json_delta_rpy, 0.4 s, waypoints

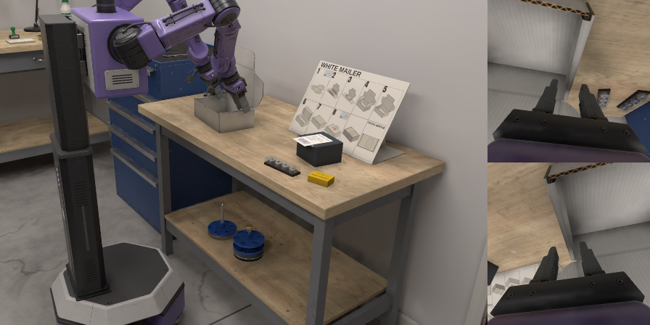R 537 -53 93, 43 1 -90, -2 100 0, 42. L 530 181 86, 42 1 -91, -3 100 0, 42. Base. Camera -316 -1701 670, 42 81 -40, 89 -45 2

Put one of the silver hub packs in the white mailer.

{"right": {"position": {"x": -17.7, "y": -105.9, "z": 32.0}, "rotation": {"roll": 2.2, "pitch": 4.9, "yaw": -21.4}}, "left": {"position": {"x": -6.4, "y": 86.0, "z": 36.8}, "rotation": {"roll": -0.6, "pitch": 5.5, "yaw": 1.5}}, "base": {"forward": -0.1, "left": 0.0, "turn_left": 0.0}}
